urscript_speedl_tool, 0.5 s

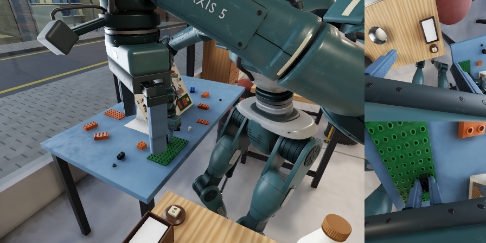R -61 541 779, -1 100 0, -87 -1 50, 14. L -61 165 277, 0 100 0, -50 0 87, 110. Base. Camera 575, 0 50 86, 100 0 0

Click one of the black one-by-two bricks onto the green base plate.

speedl(in_tool([-0.001, 0.001, 0.008, 0.00, 0.00, 0.00]), a=5) # right
rq_move(255) # right
speedl(in_tool([0.000, 0.000, 0.000, 0.00, 0.00, 0.00]), a=5) # left
rq_move(0) # left
set_base([0.000, 0.000, 0.000])
